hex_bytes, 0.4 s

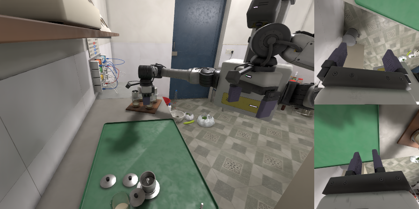R -57 350 773, 0 100 0, -16 0 99, 30. L 270 177 383, 0 100 0, -30 0 95, 94. Base. Camera 1329, 1 43 90, 100 -2 0

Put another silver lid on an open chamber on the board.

9213978FC800800800AE1800800800800800800000800800800
